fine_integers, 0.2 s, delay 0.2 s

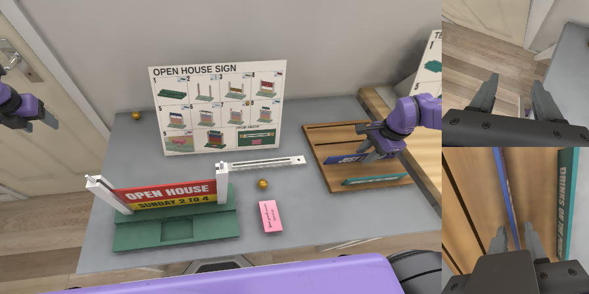R 421 -523 813, 0 0 -100, -100 -1 0, 30. L 545 466 943, 28 15 -95, 17 -98 -11, 54. Base. Head -6 56. Camera 121 -7 1384, 56 -6 -83, -10 -99 0
42091,-52251,81298,22325,-22088,-3,3049,54468,46628,94317,-29676,-2320,-4483,5438,0,0,0,-1033,9775

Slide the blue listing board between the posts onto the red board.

42125,-52250,81899,22250,-22161,-12,7,54472,46649,94303,-29678,-2320,-4481,5439,-1,0,-3,-1028,9773
